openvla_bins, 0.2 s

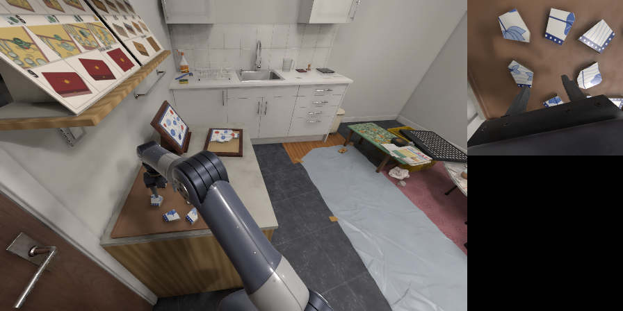R -298 160 754, 1 77 63, 93 -24 29, 67. Base. Camera 1491, 0 -77 -63

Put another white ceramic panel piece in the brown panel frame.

108 133 130 128 128 128 155 128 128 128
